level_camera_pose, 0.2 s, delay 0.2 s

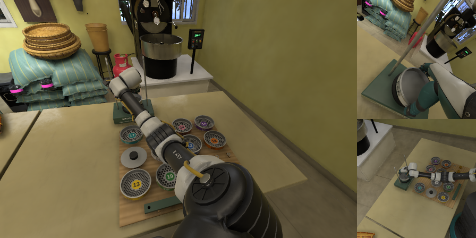R -226 481 696, -2 100 5, -27 -6 96, 96, tips 15 -10 123, 21 113 119, 4 111 123, -13 107 121, -28 106 101. Base. Head -62 38. Camera 589, 4 65 76, 100 -6 0
R443620424498600505473494596096t500500500i500500500m500500500r500500500l500500500 B500500500 E500500

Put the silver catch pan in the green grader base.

R443624427498600507472493596092t500509502i500496501m501492502 E501500
